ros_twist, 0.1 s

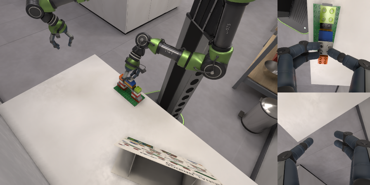R 646 -227 963, -1 0 -100, 100 1 -1, 46, tips 0 -33 146, 12 31 146, -12 31 146. L 321 66 902, -1 0 -100, 89 46 -1, 14, tips 0 16 129, 12 -15 131, -12 -15 131. Base. Camera 567 662 1629, -28 -54 -80, -94 33 11

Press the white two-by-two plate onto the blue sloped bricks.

right_twist: {linear: {x: 0.000, y: 0.000, z: 0.000}, angular: {x: 0.00, y: 0.00, z: 0.00}}
right_gripper: {position: 0.046}
right_thumb: {thumb_x: 0.000, thumb_y: 0.000, thumb_z: 0.000}
right_index: {index_x: 0.000, index_y: 0.000, index_z: 0.000}
right_middle: {middle_x: 0.000, middle_y: 0.000, middle_z: 0.000}
left_twist: {linear: {x: -0.001, y: 0.001, z: -0.029}, angular: {x: 0.00, y: 0.00, z: 0.00}}
left_gripper: {position: 0.000}
left_thumb: {thumb_x: 0.000, thumb_y: 0.000, thumb_z: 0.000}
left_index: {index_x: 0.000, index_y: 0.000, index_z: 0.000}
left_middle: {middle_x: 0.000, middle_y: 0.000, middle_z: 0.000}
cmd_vel: {linear: {x: 0.000, y: 0.000}, angular: {z: 0.00}}
